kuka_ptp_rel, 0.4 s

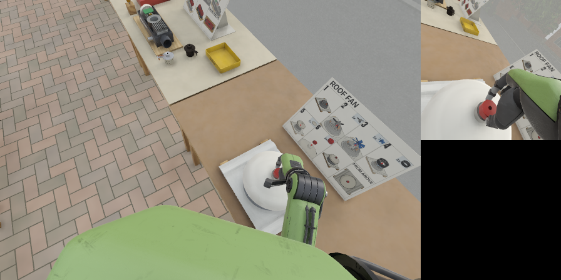R joints -16 0 121 -67 1, 389 -157 198, 0 0 -100, 100 -1 0, 14, tips 6 28 125, 23 68 126, 6 45 69, -10 41 62. Torso joints 922. Base. Camera 112 17 878, 44 12 -89, 26 -96 0

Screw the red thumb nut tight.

PTP_REL {A1 0.02, A2 -0.05, A3 -0.01, A4 -0.01, A5 -0.05}
GRIP(1.9)
SET_thumb({thumb_x 1.3, thumb_y -13.5, thumb_z 2.3})
SET_index({index_x -5.1, index_y 14.0, index_z 3.2})
